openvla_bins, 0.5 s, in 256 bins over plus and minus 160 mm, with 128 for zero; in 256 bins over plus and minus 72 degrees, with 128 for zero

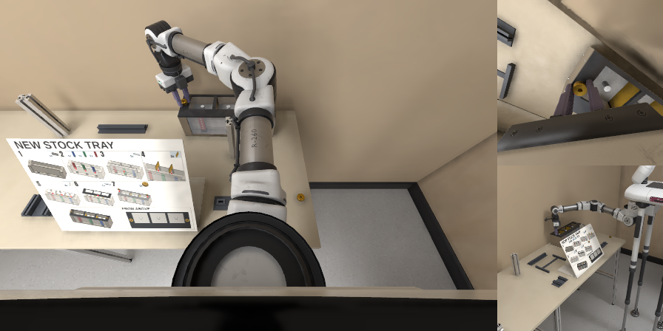R -251 -249 735, 0 54 84, 70 -60 39, 25. Base. Head 0 57. Camera 613, 0 -54 -84

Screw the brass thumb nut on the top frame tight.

128 128 128 128 128 128 92 128 128 128 128 128
